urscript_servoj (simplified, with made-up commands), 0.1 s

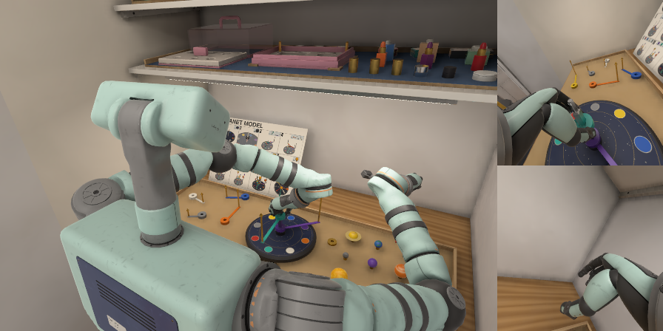R joints 51 44 -28 91 35 -86 103, 670 -296 201, 52 6 -85, 71 -58 40, 35, tips 13 6 104, 13 71 105, 5 37 62. L joints 105 6 -110 55 -123 131 -34, 505 42 108, 33 24 -91, 56 -83 -1, 16, tips 14 -19 104, 12 -58 105, 5 -37 53. Torso joints 299. Base. Camera -220 -345 737, 72 50 -48, 54 -84 -6
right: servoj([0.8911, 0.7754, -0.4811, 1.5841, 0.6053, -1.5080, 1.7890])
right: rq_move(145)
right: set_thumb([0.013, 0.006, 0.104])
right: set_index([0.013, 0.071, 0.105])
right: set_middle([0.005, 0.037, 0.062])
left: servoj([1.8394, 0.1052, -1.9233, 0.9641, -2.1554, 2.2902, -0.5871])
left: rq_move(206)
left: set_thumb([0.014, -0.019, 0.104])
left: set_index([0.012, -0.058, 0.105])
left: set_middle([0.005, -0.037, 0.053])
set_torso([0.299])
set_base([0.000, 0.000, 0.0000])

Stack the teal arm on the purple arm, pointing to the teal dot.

right: rq_move(144)
right: set_index([0.013, 0.072, 0.105])
left: servoj([1.8259, 0.0963, -1.9246, 0.9538, -2.1574, 2.2820, -0.5800])
left: rq_move(252)
left: set_thumb([0.017, -0.053, 0.090])
left: set_index([0.019, -0.024, 0.088])
